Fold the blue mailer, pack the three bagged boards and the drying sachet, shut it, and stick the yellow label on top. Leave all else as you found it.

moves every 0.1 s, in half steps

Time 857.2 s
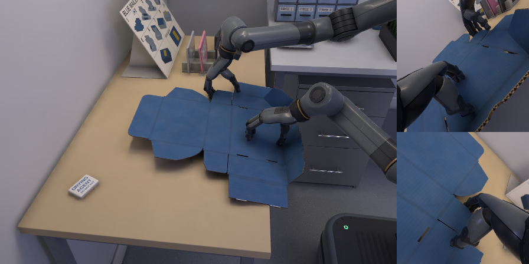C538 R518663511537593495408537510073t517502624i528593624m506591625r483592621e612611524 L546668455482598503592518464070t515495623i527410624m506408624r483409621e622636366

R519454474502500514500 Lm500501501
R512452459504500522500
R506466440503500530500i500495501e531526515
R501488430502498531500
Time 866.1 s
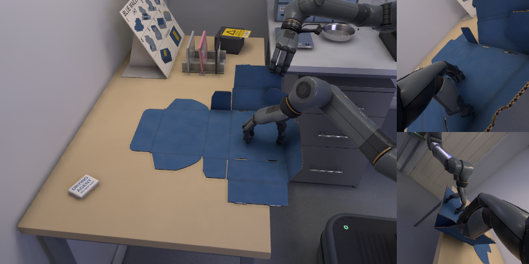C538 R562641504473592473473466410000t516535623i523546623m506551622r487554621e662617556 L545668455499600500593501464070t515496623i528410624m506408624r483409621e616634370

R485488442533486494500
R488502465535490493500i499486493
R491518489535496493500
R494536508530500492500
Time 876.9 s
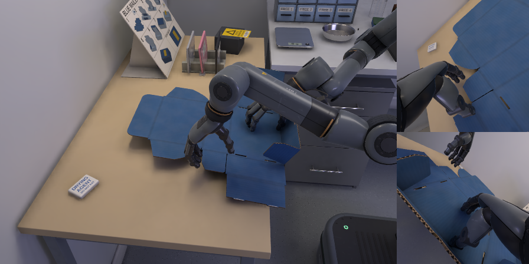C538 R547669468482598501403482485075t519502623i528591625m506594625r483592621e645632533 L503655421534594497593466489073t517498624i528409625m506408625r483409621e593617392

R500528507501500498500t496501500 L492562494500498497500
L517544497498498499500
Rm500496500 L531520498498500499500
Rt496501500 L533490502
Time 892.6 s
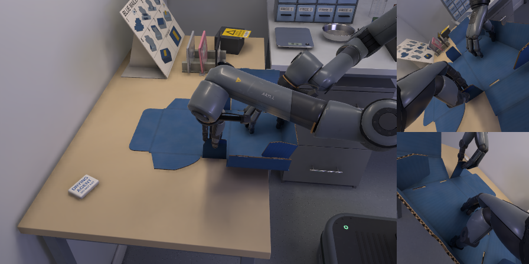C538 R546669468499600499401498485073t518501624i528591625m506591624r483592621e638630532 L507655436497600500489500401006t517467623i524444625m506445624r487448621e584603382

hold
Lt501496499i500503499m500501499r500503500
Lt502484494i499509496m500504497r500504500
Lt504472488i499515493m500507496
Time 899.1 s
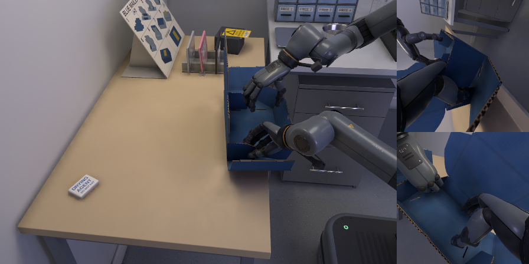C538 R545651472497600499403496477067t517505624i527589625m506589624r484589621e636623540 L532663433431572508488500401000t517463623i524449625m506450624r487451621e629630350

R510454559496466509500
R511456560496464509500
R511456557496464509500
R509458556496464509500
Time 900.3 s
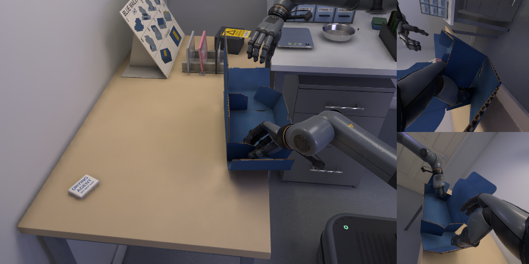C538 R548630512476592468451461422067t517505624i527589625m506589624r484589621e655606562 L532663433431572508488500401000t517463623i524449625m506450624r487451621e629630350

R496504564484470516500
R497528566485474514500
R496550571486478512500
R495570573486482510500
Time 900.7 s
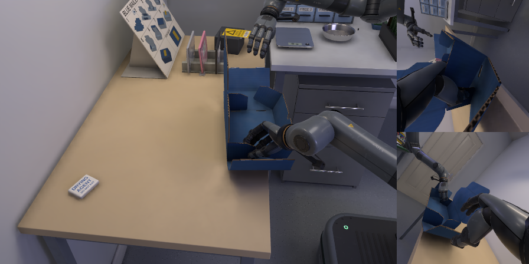C538 R548635526473584453472447420067t517505624i527589625m506589624r484589621e651611558 L532663433431572508488500401000t517463623i524449625m506450624r487451621e629630350

R495580568487486508500
R498590548494490505500
R500592524499496502500
R498576486
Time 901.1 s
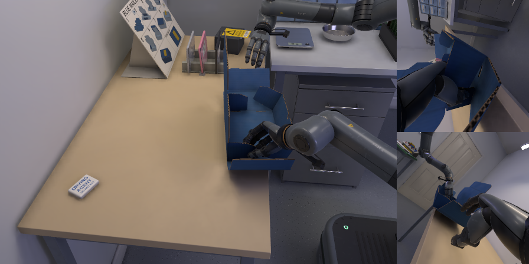C538 R548653537473579445481440423067t517505624i527589625m506589624r484589621e642615552 L532663433431572508488500401000t517463622i524449625m506450624r487451621e629630350

R494550454500500500500
R492520433494500501500e508522486
R493498421488498503500e512522487
R492484418481498506500
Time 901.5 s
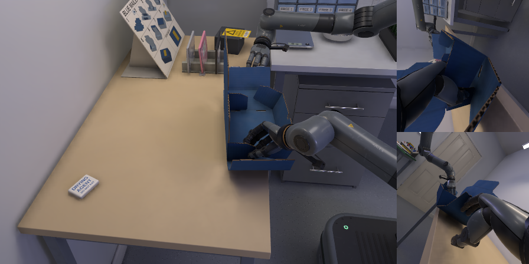C538 R547659526473577443481437424067t517505624i527589625m506589624r484589621e643620548 L532663433431572508488500401000t517463622i524449625m506450624r487451621e629631350

R492478418477498508500
R492474418471498509500
R492474423471496509500
R492478428474496509500
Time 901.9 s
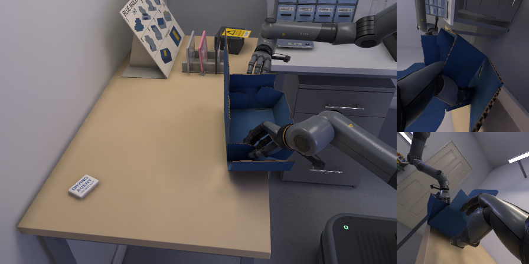C538 R545654508469563429487423437067t517505624i527588625m506589624r484589621e644626542 L532663433431572508488500401000t517463622i524449625m506450624r487452621e629631350

R494482437481498506500
R495490452488500503500
R496494468e500504493
R497498483
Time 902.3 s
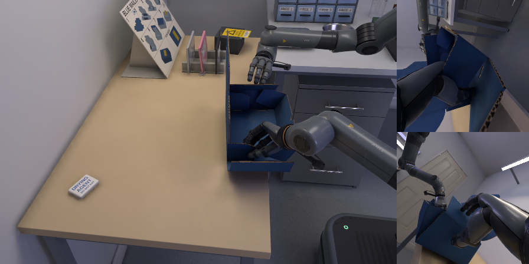C538 R544650495468552421491415447067t517505624i527589625m506589624r484589621e643629537 L532664433431572508488500401000t517463622i524449625m506450624r487452620e629631350

hold
hold
hold
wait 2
Lt506470486r500504498
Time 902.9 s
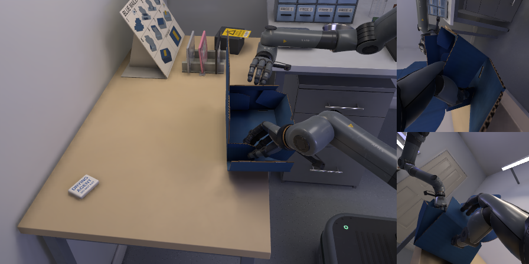C538 R544649494468552421491415447067t517505624i527589625m506589624r484589621e643629537 L532664433431572508488500401000t517463622i524449625m506450624r487452620e629630350

R500500497
hold
hold
Ri500500501
R498502499503498500500t500506500i499494500m500494500r500495500
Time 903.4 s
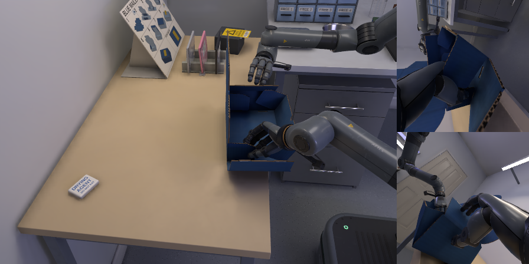C538 R544649494468553421491416447067t517505624i527589625m506589624r484589621e644629537 L532664433431572508488500401000t517462623i524449625m506450624r487451621e629630350

R495504497506496499500t500512500i499488500m500489500r501489500
R492504494510494497500t500512500m500488500r501489500
R489506492514492498500t499500500i500501500m500501500r500495500
R487506491517490497500t500503500i500501500m500503500
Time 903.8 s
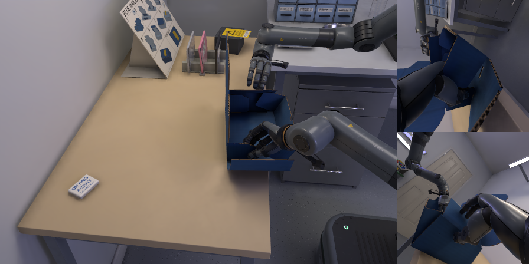C538 R543650493473559424493420440051t517514624i527582625m506580624r485578621e640627538 L532664433431572508488500401000t517462623i524449625m506450624r487451621e629630350

R487506491518488496500t500506500i500496500m500500499r500500499
R489506492519488494500t501508499m500496499r500496500
R490510490521490495500i500494499m500496500
R491510491525492496500t500504499i500494499m500497500r500495500
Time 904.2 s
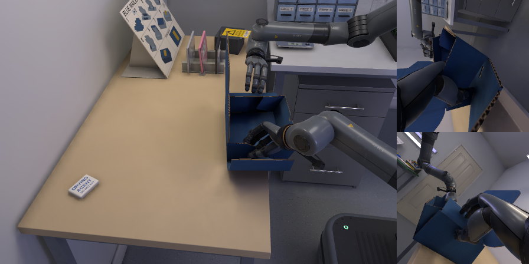C538 R541652492482570431496430429042t518520623i527580625m506578624r485575621e634623539 L532664433431572508488500401000t517462623i524449625m506450624r487451621e629630350

R494512491528494495500
R496514492530496497500m500498500r500497500
R497516490530498497500t500502500i499494500
R497518490530498497500
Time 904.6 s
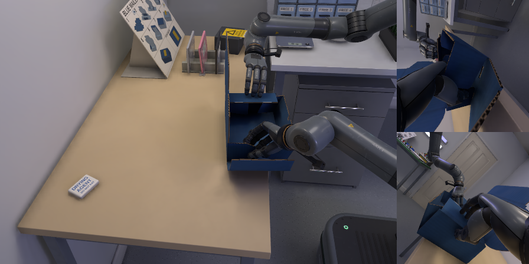C538 R541652491485583446497445416040t517522623i527580624m506576624r485572621e632620541 L532663433431572508488500401000t517462623i524449625m506450624r487451621e629630350

R497526490532498496500t500502500m500498500
R497532490530498497500t500503500i499492500r500503500
R500538490524498497500t500503500i499491500m500497500
R498542489520500497500t500504500i499490500m500497500e498496503
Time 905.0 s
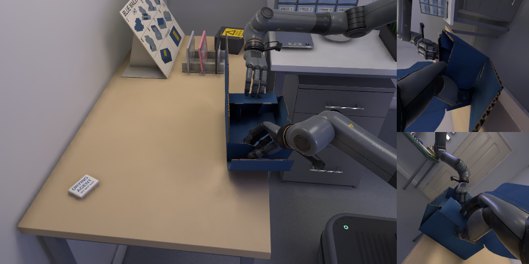C538 R541652491487589457498457410037t517525623i527581624m506576624r485574621e630617543 L532663433431572508488500401000t517462623i524449625m506450624r487451621e629630350

Rt500505499i499489500m500496500
Rt500502499m500497500r500495500
R493504500500500500500t500500499i499491500m500498500 L493506500500500500500 B500500500
hold
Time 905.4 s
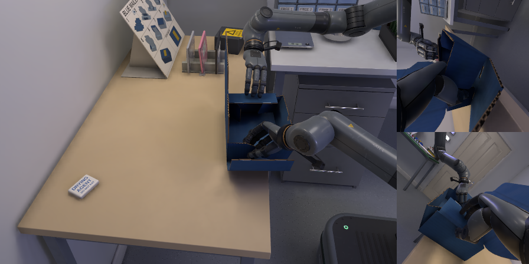C538 R540651491488589457498456410033t517525622i526576625m506573624r485570621e630616543 L532663433430571508488500401000t517462623i524449625m506450624r487451621e629631350

Rt500501500m500499500
Rm500499500r500499500
Lt506471486i498519490
R500508500t500502500i500495499m500499500r500499500
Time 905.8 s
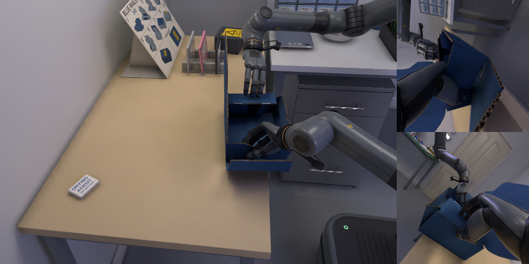C538 R540651490487590458498458409033t517525622i526575624m506572624r485569621e630616543 L531663433430571508488500401000t517462623i524449625m506450624r487451621e629631350

R502518501503500500500 L502506501501500496500
R504536501503502500500r500499500 L503508502
R506546499507502497500t500500501i500494500 L504510501501500496500
R506546499512500497500t500498501i499494501
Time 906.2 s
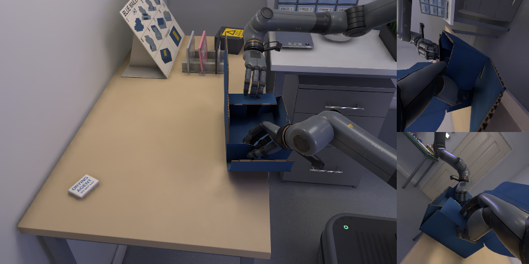C538 R540652491486590458497457410034t517526623i526578624m506573624r486568621e630616543 L532663433430571508488500401000t517462623i524448625m506450624r487452621e629630350

R503546495515498496500t500497501i499494501m500500501r499506500
Rt500494500i499494500
Ri499493500
Rt500497500i499491500r500502500
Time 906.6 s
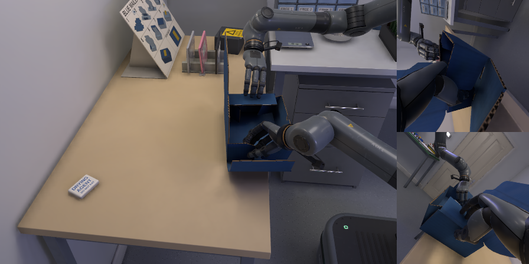C538 R540652491486591460497459409041t517520623i527579624m506575624r485574621e630616543 L532663433431571509488500401000t517462623i524448625m506450624r487452620e629630350

Ri499490500 L498510499
Ri499489500
R494504501500500500500i499488500 L494504501500500500500
Ri499487500
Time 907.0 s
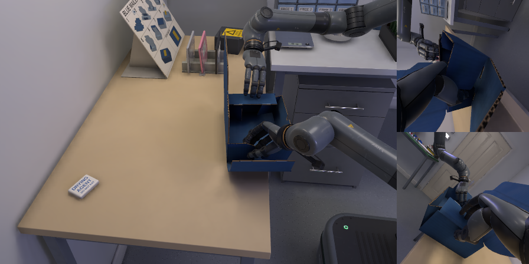C538 R539651491487590458497457410038t517520623i526574625m506574625r485574621e630616543 L532663433430571509488500401000t517462623i524448625m506450624r487452621e629630350

R494506498i499488499
R500508500 L498506499500500497500
L497506500
Ri499494499m500501500
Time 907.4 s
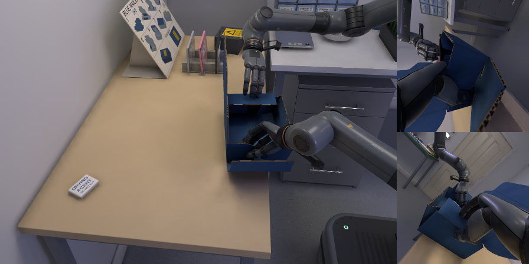C538 R539651490486590459497458409037t517520623i526572625m506574625r485574621e630616543 L532663433430571508488500401000t517462623i524448625m506450624r487451621e629630350

R500518503 L499508502
R505536503502500497500i500495499 L500510500500500497500
R508548503505500496500 L500512500
R507550500512498497500
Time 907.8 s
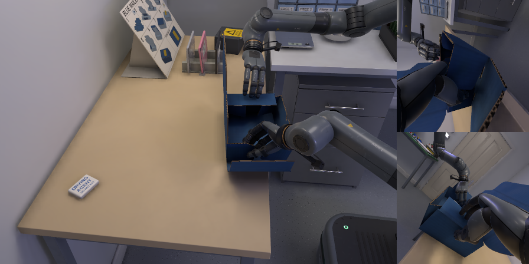C538 R539652491486590458497458410039t517520623i526576625m506574625r485574621e630616543 L532663433430571508488500401000t517462623i524448625m506450624r487452621e629630350

R508548496515498496500 L500512500
R507548493i499489499
Ri499488499m500499500 L500512497
Ri499487499
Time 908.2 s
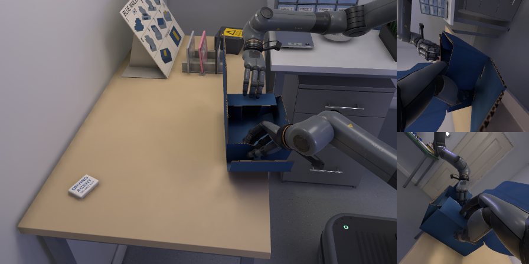C538 R539652491486591460496459409040t517520623i526577625m506574625r485574621e630616543 L532663433430571508488500401000t517462622i524448625m506450624r487452621e629630350

Rm500499500 L500512500
Rt500498500i499488499m500501500r500502500
R508542496
R507536497m500502500
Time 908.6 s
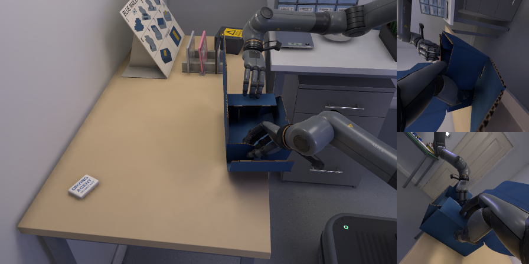C538 R539652491487591460496459409041t517518623i526577625m506575625r485576621e630616543 L532663433430571509488500401000t517462622i524448625m506450624r487452621e629630350

R508526499511496498500i499488499
R507514500i499488499
R506508502i499488499
R504502505i499490499 L499510502
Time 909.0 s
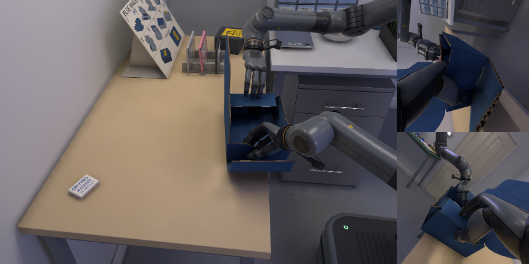C538 R540651491488592463497462408040t517518623i526572625m506576625r485576621e630616543 L532664433430571508488500401000t517462622i524448625m506450624r487452621e629630350

Ri499492499 L499508502i498520489m500507496r500503498
Ri500495499 L499508502501500496500
R500508503503500500500i500497499
Ri500498499 L500508500500500497500
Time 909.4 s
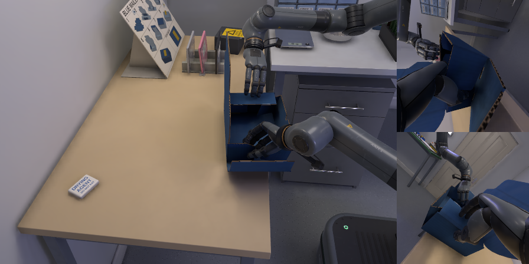C538 R540651492488592464497463407039t517518623i526570624m506576625r485576621e630615544 L532664433431572509488501401000t517462622i524448624m506450624r487452620e629630350

Ri500499499 Lr500502499
R500510500i500500499
R500514500i500501500
R500518497 L498508499
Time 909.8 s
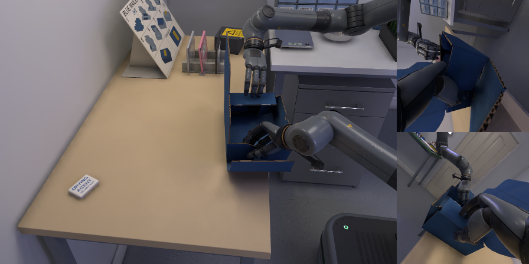C538 R540652492488592464497463407041t517518623i526574624m506576625r485576621e630615544 L532664433431572509488500401000t517462622i524448624m506450624r487451620e629630350

R501526496i500500501
R501534496
R501538496 L498508499
R501538496i500498500
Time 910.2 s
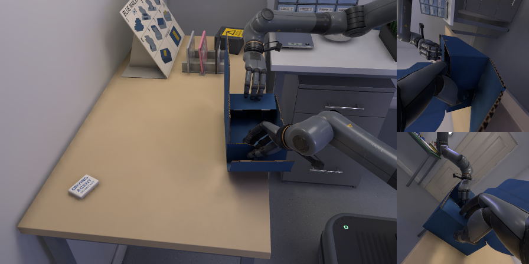C538 R540654491487592462497462408042t517518623i526576624m506576625r485576621e630616543 L532664433431572509488500401000t517462622i524448624m506450624r487451620e628630350

R501536496
hold
hold
R500528497t500498500i500498501m500501500r500502500
R501520498m500502500
